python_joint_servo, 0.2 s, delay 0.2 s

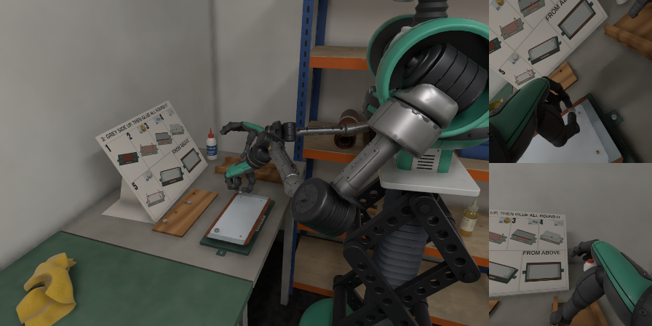R joints -5 31 -9 100 -37 -9 102, 551 -261 124, 71 40 -58, 71 -41 57, 96, tips 15 -23 117, 21 97 124, 4 111 124, -13 106 120, -28 114 95. L joints 34 16 -64 95 4 -75 59, 452 -38 46, 1 0 -100, -99 13 -1, 2, tips 18 -34 106, 19 -57 108, 7 -44 63, -10 -43 56, -22 -42 51. Torso joints 346. Base. Camera 178 829 579, 26 -87 -43, -96 -28 -1
right.servo_j([-0.086, 0.536, -0.160, 1.738, -0.653, -0.161, 1.787])
right.gripper.move(0.096)
right.move_thumb(0.015, -0.023, 0.117)
right.move_index(0.021, 0.097, 0.124)
right.move_middle(0.004, 0.111, 0.124)
right.move_ring(-0.013, 0.106, 0.120)
right.move_little(-0.028, 0.114, 0.095)
left.servo_j([0.598, 0.276, -1.120, 1.661, 0.074, -1.307, 1.022])
left.gripper.move(0.002)
left.move_thumb(0.018, -0.034, 0.106)
left.move_index(0.019, -0.057, 0.108)
left.move_middle(0.007, -0.044, 0.063)
left.move_ring(-0.010, -0.043, 0.056)
left.move_little(-0.022, -0.042, 0.051)
torso.move(0.346)
base.move(0.000, 0.000, 0.000)

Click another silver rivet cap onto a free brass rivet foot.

right.move_middle(0.004, 0.110, 0.124)
left.servo_j([0.584, 0.262, -1.131, 1.616, 0.052, -1.268, 1.033])
left.gripper.move(0.000)
left.move_thumb(0.018, -0.037, 0.104)
left.move_index(0.020, -0.053, 0.106)
left.move_middle(0.007, -0.044, 0.064)
left.move_ring(-0.010, -0.042, 0.056)
left.move_little(-0.021, -0.041, 0.052)
